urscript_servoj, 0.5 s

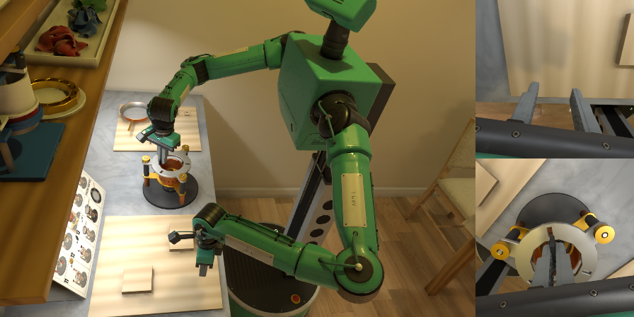R joints 68 11 -76 89 67 -98 19, 567 38 190, 1 0 -100, 82 -58 1, 5. L joints 31 72 -52 116 67 -80 30, 445 409 101, 0 0 -100, -17 -99 0, 42. Torso joints 800. Base. Camera 562 965 1015, -21 -73 -65, -98 15 14
servoj([1.1808, 0.2007, -1.3262, 1.5571, 1.1730, -1.7136, 0.3247]) # right
rq_move(244) # right
servoj([0.5336, 1.2535, -0.9065, 2.0184, 1.1614, -1.3898, 0.5312]) # left
rq_move(158) # left
set_torso([0.800])
set_base([0.000, 0.000, 0.0000])

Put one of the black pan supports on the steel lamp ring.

servoj([1.1688, 0.1666, -1.3572, 1.5021, 1.1516, -1.6698, 0.3146]) # right
rq_move(255) # right
servoj([0.5310, 1.2513, -0.9083, 2.0155, 1.1581, -1.3862, 0.5307]) # left
set_torso([0.803])
set_base([0.000, 0.000, 0.0002])
